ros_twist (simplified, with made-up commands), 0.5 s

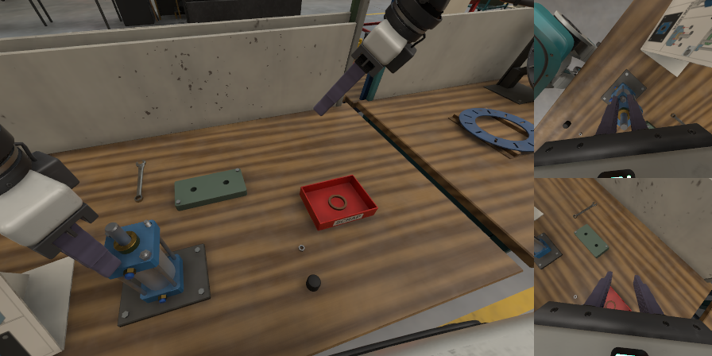R 539 -226 259, 35 35 -87, 70 -71 0, 50. L 309 184 194, 0 0 -100, 57 82 0, 21. Base. Camera 147 -16 493, 66 -14 -74, -20 -98 0

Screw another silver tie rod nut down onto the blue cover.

right_twist: {linear: {x: 0.000, y: 0.000, z: 0.000}, angular: {x: 0.00, y: 0.00, z: 0.00}}
right_gripper: {position: 0.050}
left_twist: {linear: {x: 0.000, y: 0.000, z: 0.017}, angular: {x: 0.00, y: 0.00, z: 1.98}}
left_gripper: {position: 0.021}
cmd_vel: {linear: {x: 0.000, y: 0.000}, angular: {z: 0.000}}
